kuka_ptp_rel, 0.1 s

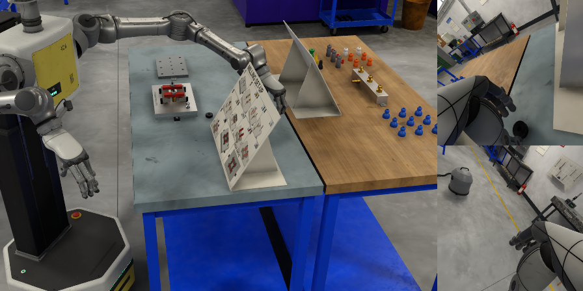R joints 19 106 -10 116 -101 67 -126, 502 -448 213, 0 0 -100, 94 -34 0, 104, tips 9 -10 133, 25 112 135, 6 113 135, -11 113 131. L joints 64 63 -70 75 84 -40 7, 797 411 43, 3 -1 -100, -94 34 -3, 42, tips 14 -22 134, 26 -80 136, 7 -79 135, -11 -43 72. Torso joints 699. Base. Camera 1243 -1345 1035, -30 79 -54, 93 36 0

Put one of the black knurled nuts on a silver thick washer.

L: PTP_REL {A1 -0.44, A2 -0.34, A3 -0.03, A4 -0.31, A5 -0.26, A6 0.45, A7 -0.06}
L: GRIP(42.4)
